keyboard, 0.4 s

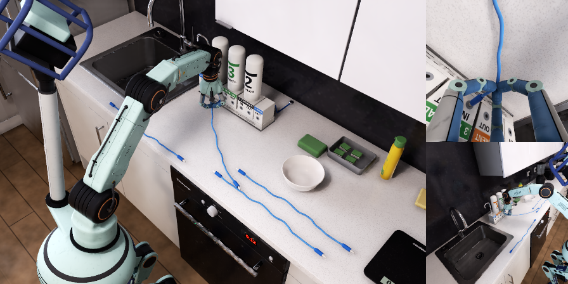R -5 1117 1327, 4 100 4, -89 2 46, 2, tips 0 -10 134, 7 5 134, -8 4 133. Base. Camera 2080, 0 71 71, 100 0 0

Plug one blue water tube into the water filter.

> d3 w4 x2
